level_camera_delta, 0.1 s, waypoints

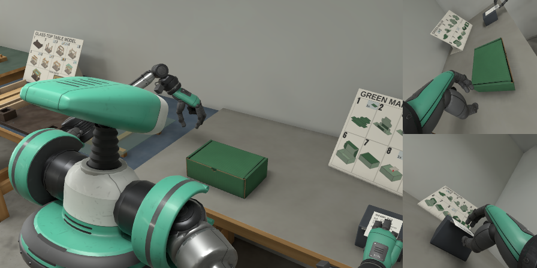R 448 747 787, 48 53 70, 29 -85 44, 30, tips 15 24 124, 24 69 125, 6 69 125, -10 40 66, -21 39 59. L -53 672 1309, 0 100 -1, -99 0 13, 33, tips 15 -23 124, 24 -71 125, 6 -71 125, -10 -40 66, -21 -39 60. Base. Camera 1629, -1 48 88, 100 2 0

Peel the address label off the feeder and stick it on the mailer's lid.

R504500504500501501501t500501500i500499500m500499500r500500500l500500500 L499500500500499500499t500500500i500500500m500500500r500500501l500500500 B500500500
